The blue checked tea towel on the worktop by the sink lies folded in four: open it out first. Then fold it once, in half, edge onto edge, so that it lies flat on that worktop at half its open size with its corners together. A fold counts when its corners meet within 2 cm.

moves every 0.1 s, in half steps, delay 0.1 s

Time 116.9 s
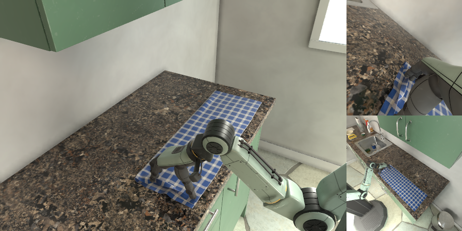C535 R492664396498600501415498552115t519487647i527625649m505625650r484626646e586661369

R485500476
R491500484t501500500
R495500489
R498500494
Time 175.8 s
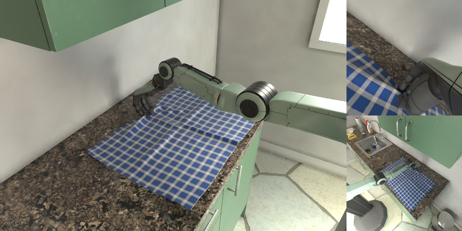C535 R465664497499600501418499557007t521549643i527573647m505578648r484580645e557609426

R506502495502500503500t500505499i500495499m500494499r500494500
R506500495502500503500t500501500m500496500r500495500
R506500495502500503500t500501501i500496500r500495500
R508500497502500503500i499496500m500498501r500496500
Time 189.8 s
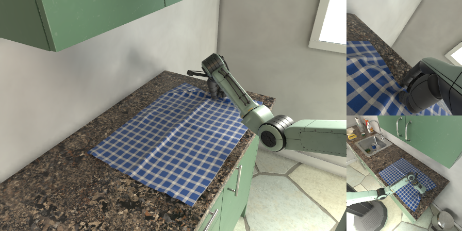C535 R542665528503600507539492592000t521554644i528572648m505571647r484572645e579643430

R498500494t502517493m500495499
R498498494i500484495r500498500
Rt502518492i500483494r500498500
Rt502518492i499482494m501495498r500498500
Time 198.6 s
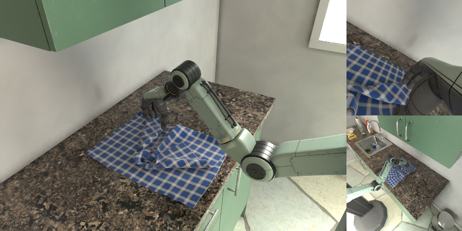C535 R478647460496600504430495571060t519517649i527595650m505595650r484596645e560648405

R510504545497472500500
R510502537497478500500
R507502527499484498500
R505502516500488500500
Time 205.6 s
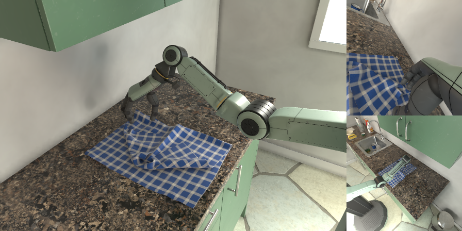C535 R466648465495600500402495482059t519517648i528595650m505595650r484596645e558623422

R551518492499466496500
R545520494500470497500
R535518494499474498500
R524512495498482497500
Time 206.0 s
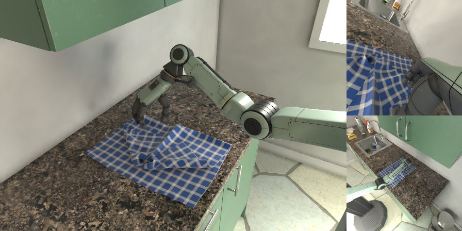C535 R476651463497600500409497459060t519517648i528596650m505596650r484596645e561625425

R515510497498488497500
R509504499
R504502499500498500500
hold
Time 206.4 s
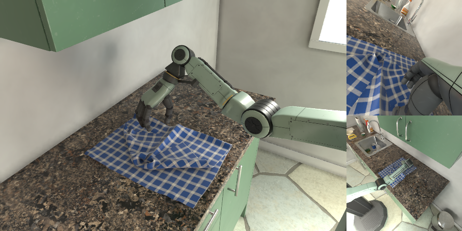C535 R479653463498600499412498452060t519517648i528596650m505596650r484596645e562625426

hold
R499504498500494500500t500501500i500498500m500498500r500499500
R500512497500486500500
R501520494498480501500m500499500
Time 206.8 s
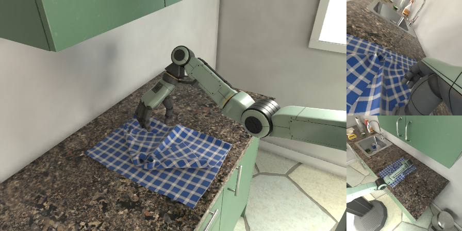C535 R479654462498600499414498449059t519517648i528595650m505595650r484596645e562624426

R501526494497478502500
R499528496498484504500
R500528497500492503500
R502524499
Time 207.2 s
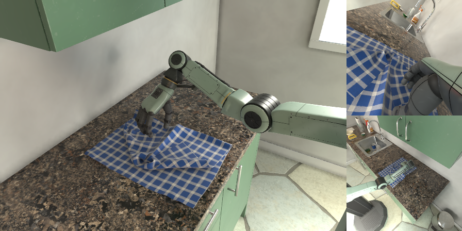C535 R479660461496600497422495438058t519518648i527594650m505594650r484595645e562621427

R500516500
R500508500
hold
hold
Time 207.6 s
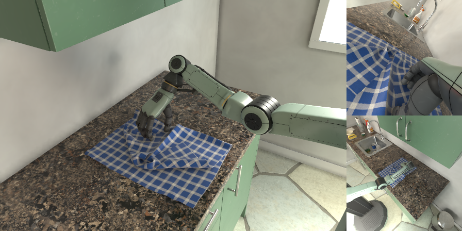C535 R479663461496600497422495437058t519518648i527594650m505594650r484595645e562622427

R498502501502500499500
R496504505
hold
R498502501t500502500i500498500m500498500r500498500
R499502498i500499500m500499500r500495500
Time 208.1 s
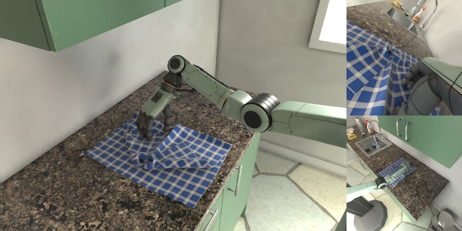C535 R478663462497600498422496437058t519518648i527594650m505594650r484595645e562620427

R496500495t501509500i500495500m500498500r500494500
R495498496498500501500t500502500i500498500m500498500r500498500
R495500496t500504500i500495500m500495500r500497500
R495500496502500499500t500503500i500496500m500495500r500497500
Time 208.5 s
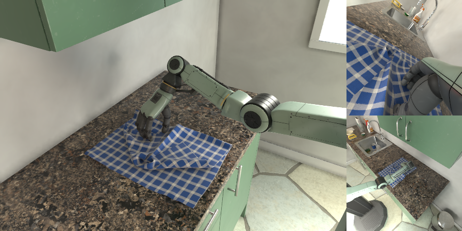C535 R478663461497600497422496437049t520523649i527590650m505592650r484590645e561620427

R496500495i500495500m500495500r500495500
R495498494502500496500t500504500i500496500m500495500r500495500
R496500495504500495500t500503500i500495500m500495500r500495500
R495498496t500503500i500496500m500495500r500496500
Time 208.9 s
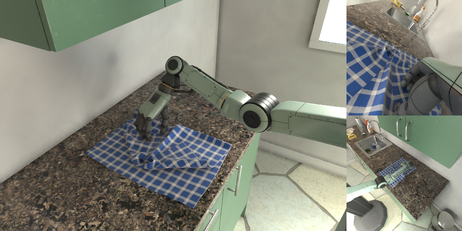C535 R477664460498600498422498437041t520526649i527585650m505586650r484586645e560619426

R495498496t500504500i500495500m500495500r500496500
R496500498i500496500m500495500r500496500
R498500497t500504500i500495500m500495500r500495500
R496500495t500504500i500496500m500496500r500496500
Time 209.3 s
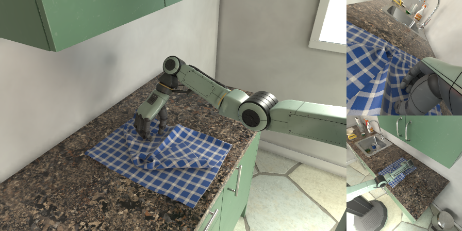C535 R475663460500600500422499437031t520530649i527580650m505580650r484580645e559617426

R496500495498500501500t500504500i500495500m500496500r500496500
R495500496t499504500i500496500m500496500r500496500
R495500496t499504500i500496500m500495500r500495500
R496498495t500504500i500496500m500496500r500496500
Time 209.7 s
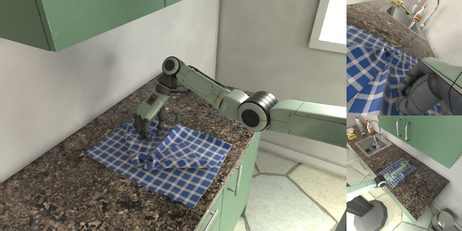C535 R475663459499600499422499437021t520534649i527574650m505575650r484575645e559617425

R496498495t500505500i500495500m500496500r500496500
R495500496t500505500m500496500r500496500
R495500496498500501500t500505500i500495500m500495500r500495500
R498498497t500505500i500495500m500495500r500495500
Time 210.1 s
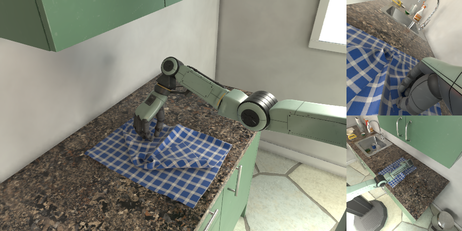C535 R473664458499600499422499437010t520540649i527569650m505569650r484570645e558617425

R498498497t500505500i500495500m500495500r500495500
Rt500505500i500494500m500495500r500495500
Rt500505500i500494500m500495500r500495500
Rt500505500i500494499m500495500r500495500
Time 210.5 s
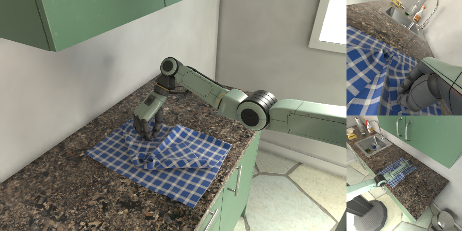C535 R473663457499600498422498437000t520546649i527564651m505563650r484564646e558616425

R500498500i500497499m500499500r500499500
R496490498501500502500t500505498i500499499r500502500
R492480496503502500500t500502499i500501499m500502499
R488468494503504500500t501509497i499496498m500500499
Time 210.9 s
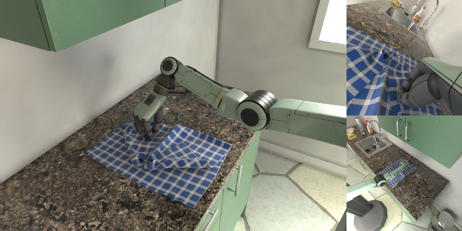C535 R472662457498600499422498437000t519548649i528562651m505560650r484561645e558616425

R484460495502506503500t502520492i499488495m500496497
R484462495501506504500t501513496i499492497m500497499
R486470495501504502500t501503499i499496499m501500500
R489478495501502502500t501501500i499497499m500501501
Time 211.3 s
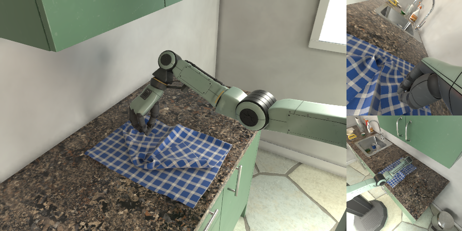C535 R469655456496600500420497440000t519552648i528563650m505560649r484563646e556615424

R492486496501502502500i500497499
Ri500497499
R500498500t500502499i500498499
hold
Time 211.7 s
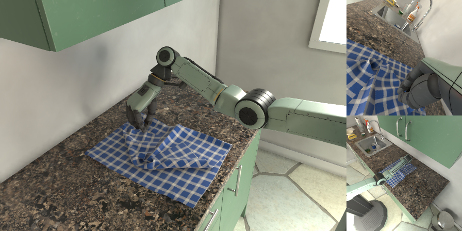C535 R467651456496600501419497441000t519550648i528563650m505561650r484563646e556614423

hold
Ri500497499
R502500499t501501500i500499500m500501500r500501500
R506502501t500491501i500509501m500508500r500511501
R509504506t500478501i501520501m499522501r500520501
R513506508497498500500t500472500i500524500m500525501r500524500
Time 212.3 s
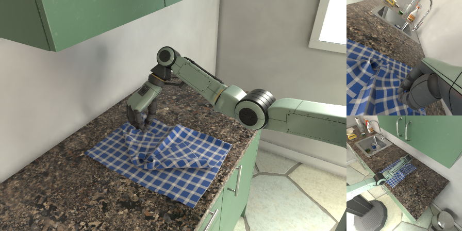C535 R468652456496600501419497441000t519548648i528564651m505563650r484565646e556614423

R516508508497496500500i499516500m501517500r501516499
R516508508i499512499m501512500r500511499
R516508508499498498500t501496500m500506499
R516506508497496500500i500504499r500504500
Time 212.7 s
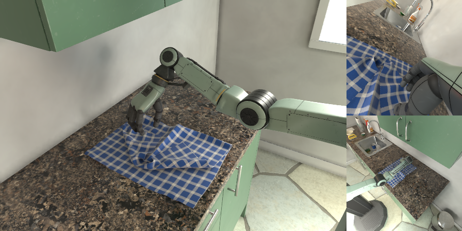C535 R471653457496600500420496440047t519522648i527588651m505587650r484589646e557616425

R516506508
R516510508499498498500
R516510508499496498500
R513510508
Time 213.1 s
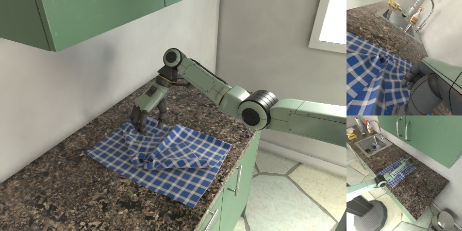C535 R474655459496600498421496438052t520520649i527592650m505591649r484592646e559616426

R512514506
R508516504
R506518501
R503516500
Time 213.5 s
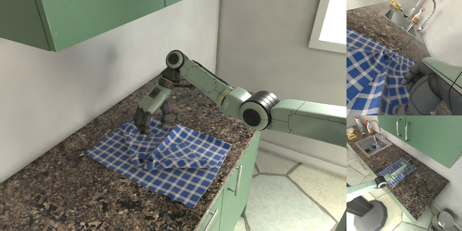C535 R477658461497600498422496437052t520520649i527592650m505591649r484592646e560618427

R500512500
R500508500
R500508500
R500508500
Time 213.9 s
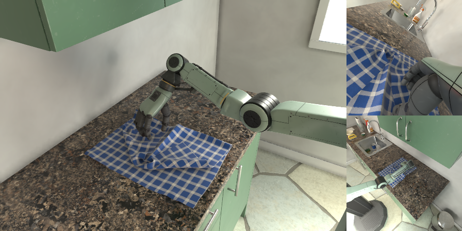C535 R477661461497600498422496437052t520520649i527592650m505591649r484592646e561619427

R500510500
R500508500
R502504499
R502502499
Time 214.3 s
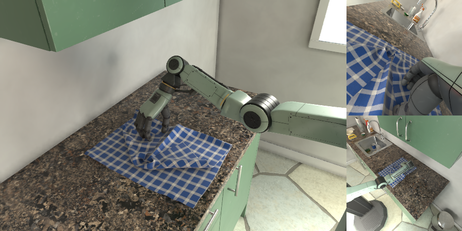C535 R477663461497600498422496437052t520520649i527592650m505591649r484592646e561620427

R499502498t500503500i500497500m500498500r500497500
R496500498500500497500t500505500i500498500m500499500r500494500
R496500495t501514498i500493499m500497500
R496500495t502524495i500488498m501494499r500496500
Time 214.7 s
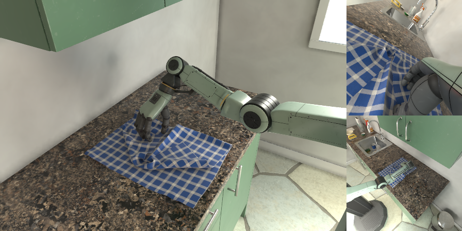C535 R477664461497600498422497437049t520522649i527590650m505590649r484590646e560619426

R495500496t502531491i500483496m501490498r500497500
R495498496t499493502i500503501m500501501r500499500
R496500495t498487504i500505502m500500501r500496500
R496500495i500505502m500499501
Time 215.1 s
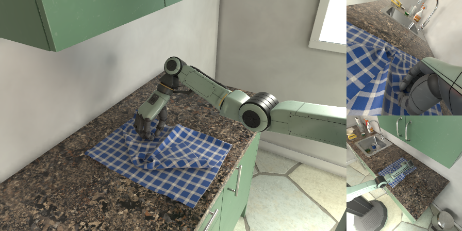C535 R476664460498600498422497437013t521548643i527576647m506583648r484585646e560619426

Rt500504500i500497500m500497500r500495500
Rt502518496i500491498m500496499
Rt502522494i500489497m500495498r500497500
Rt501512497i500493499m500496499r500497500
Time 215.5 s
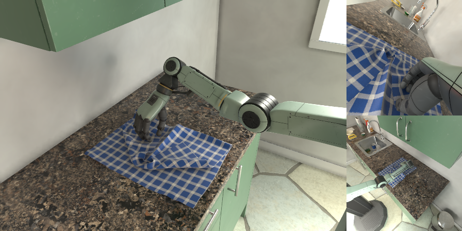C535 R475664459498600498422497437024t520538647i527580649m505583649r484580645e559619426

Rt498484503i500506502m500500501r500502500
Rt498480505
hold
hold
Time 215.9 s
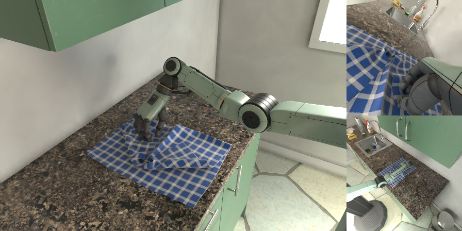C535 R475664459498600498422497437024t520537647i527579649m505580649r484581646e560619426

hold
hold
R500492500
R500486500500498500500t500498500i500501500m500502500r500501500
R498490501501496502500t500495500i500505500m500505500r500505500
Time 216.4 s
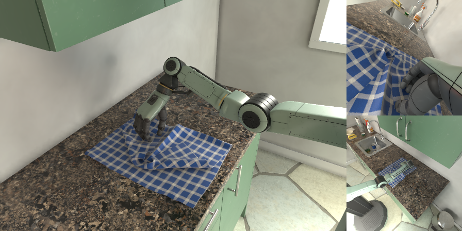C535 R475663459498600498422497437030t519532649i527581650m505581650r484582646e559619426

R498496501504494505500t500491500i500508500m500508500r500508500
R500498503505490506500t500490500i500510500m500510500r500510500
R501498504506488508500
R501496504506488508500
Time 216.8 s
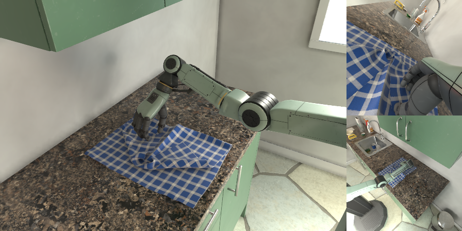C535 R475662459495600500426496433046t519524649i527589650m505589650r484589646e559618426

R501498502505490506500
R501498502502492506500
hold
R500504500503498500500
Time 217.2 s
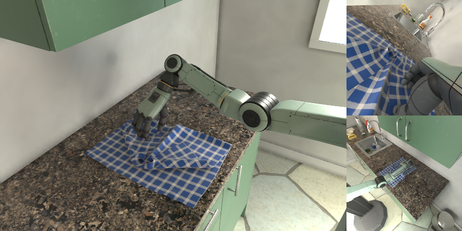C535 R474661460489599503431495428053t519520649i527592650m505593650r484593646e560618426

R500510500503498498500
R500510500
R500504500
hold
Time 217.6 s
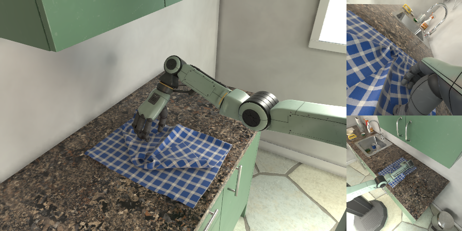C535 R474663461490599504432496427053t519520649i527592650m505593650r484593646e560618426

hold
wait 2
R500502500
hold
Rt500501500i500498500m500499500r500498500
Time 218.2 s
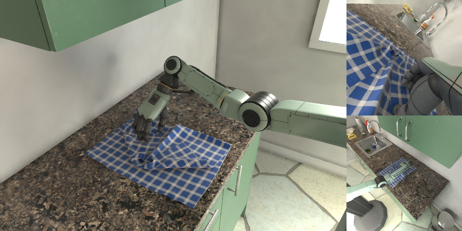C535 R474663460490599504432496427053t519520649i527592650m505593650r484593646e560618426

R499498498t501504500i500499500r500496500
R498500497t501508499i500496500m500498500r500495500
R496500495t500503500i500498500m500498500r500498500
R496500495t500502500m500499500r500498500
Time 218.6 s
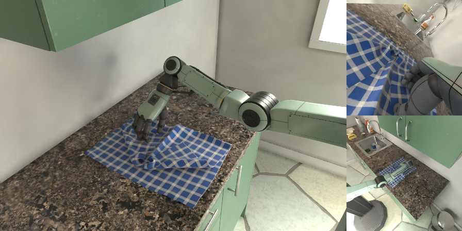C535 R474663460490599504432496427046t520525648i527590650m505591650r484589646e559618426

R498500497498500501500t501510498i500494499m500496499r500497500
R498500497t500501500i500497500m500498500
R498498497t500501500i500496500m500496500r500497500
R496498495t499499502i500497501m500497501r500497500
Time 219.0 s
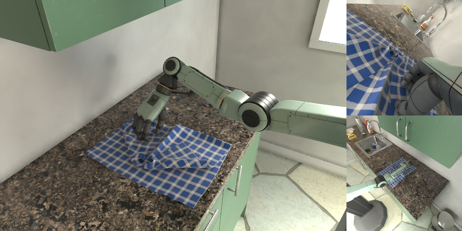C535 R473663459489599503432495427038t520530648i527585650m505588649r484586646e559618426

R496500495m500496501r500497500
R498500497498500501500t500502500m500496500
Rt501511498i500493499m500496499r500496500
Rt502520495i500487497m500494498r500494500
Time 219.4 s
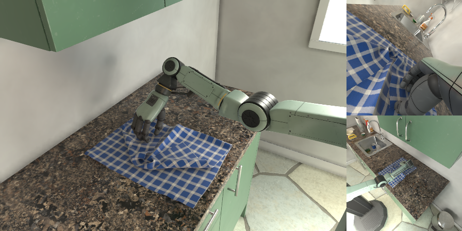C535 R473663459489599503432494427034t520530649i527582650m506584650r484583646e559618425

Rt501516496i500490498
Rt499492502i500505501m500501501r500502500
hold
Rt499486503
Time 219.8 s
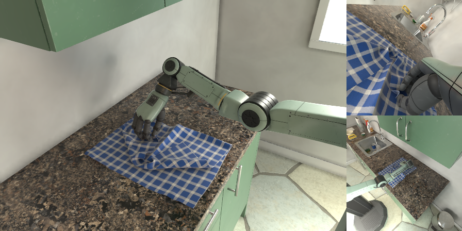C535 R473663459489599503432494427020t520540647i527576649m506580649r484580646e559618425

hold
hold
hold
R499500498t500501500i500499500r500498500
R498500497t500507499i500496499m500498499r500495500
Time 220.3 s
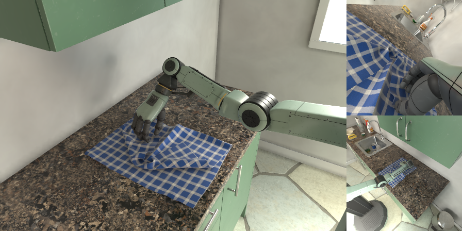C535 R473663459489599503432494427032t520531649i527581650m506582650r484582646e559618425

R496500495500500503500t501515497i500491498m500496499r500494500
R496500495t502524493i500487496m500493498
R496500495498500501500t503528490i499484495m500491497r500497500
R496498495497500502500t502521492i499488496m500492498r500497500
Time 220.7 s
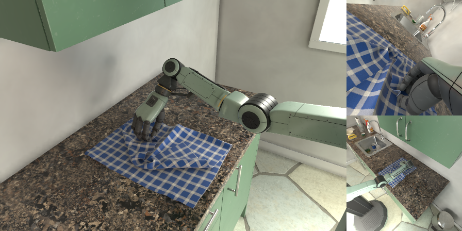C535 R472664458488599502432493427006t521549644i527570647m506577648r484576646e559619425

R496500495i500491498m500494499r500497500
R498500497t502510496i500491497m500496499r500497500
R496500495t502511496i500488497m500496500r500496500
R496500495i499487496m500496500r500496500
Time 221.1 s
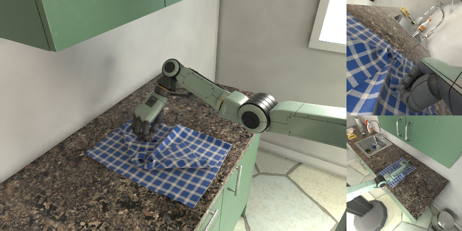C535 R471663457487599501432492427000t520557642i527568648m506569646r484573646e559619425

R496500495t502512495m500497500r500496500
R496500495t499486506i500504502m500505503r500499500
R498500497t500489506i500501502m500502503r500496500
R499500498t500491505i500499501m500500502r500495500
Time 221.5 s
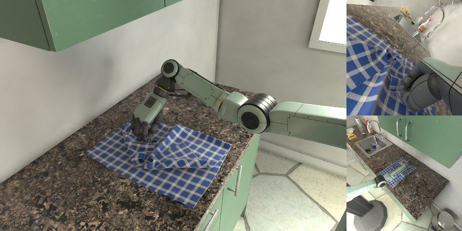C535 R470664456487599501432492427000t520553645i527569649m505569648r484569646e558619424

Rt500499502i500495500m500496501r500494500
R500500500t500502501i500494500m500495500r500494500
R497494500498502501500t500503501i500495500m500495500r500494500
R494484499t500504500i500494500m500495500
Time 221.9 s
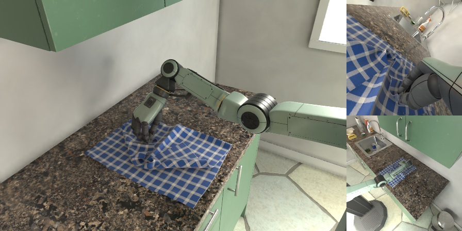C535 R470663456487599501432492427000t519549649i527565650m505566650r484562646e558618424

R493482498501504502500t500506500i500493499m500495500
R496488498m500495500
R502498499500500500500t501511496i500491497m500497498
Rt503525490i499484494m500493496
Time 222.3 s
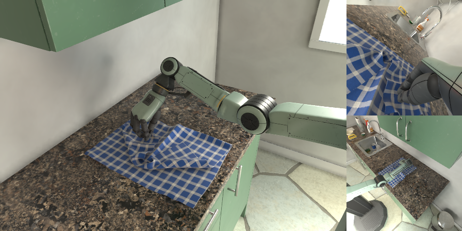C535 R469661455486599501431491428000t519549650i527562651m505560651r484558646e558619424

R500500500t501501498i500499499m500502499r500504500
Rt500499499i500500499
Ri500501500m500502501
Ri500502500
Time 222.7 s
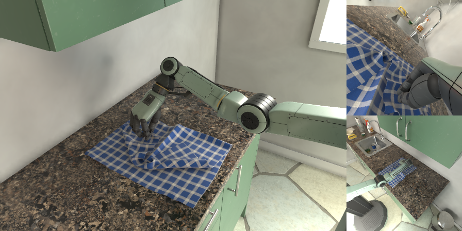C535 R469661455486599501431491428000t518547649i528560650m505562649r484562646e558618424

Rt501504499i500502500
hold
R500498500t501500499i501509502m500503500r499503500
R498496501503500500500t501483501i501520503m500519502r499515502
R498494504506500501500t501464501i502541502m500540501r499538502
R498494504507498500500t501457500i500547500m500542500r500540500
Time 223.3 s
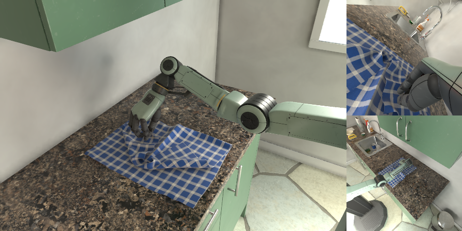C535 R468660456486599503431492428012t519539650i528569652m505573651r483571647e558618424

R498492504507498500500i499531497r501528498
R496492505i499516496m500513498r501512498
R498494504504500499500i499504498r500507499
R498494501504500499500r500505499
